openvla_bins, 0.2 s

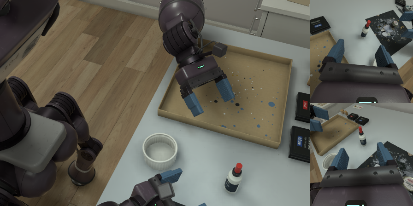R 63 183 693, 83 -21 52, 51 68 -53, 76. L 138 -1 816, 44 89 -10, -85 37 -37, 83. Camera 1546, 0 -64 -77

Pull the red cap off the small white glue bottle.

152 133 151 126 121 117 206 134 151 107 147 118 130 117
